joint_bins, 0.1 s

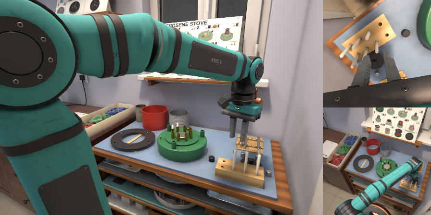R joints 14 -12 114 0 78 -5, 513 -108 157, 0 0 -100, 15 99 0, 26. Camera -87 -268 449, 73 61 -31, 63 -78 -3

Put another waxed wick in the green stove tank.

128 128 131 128 125 128 60
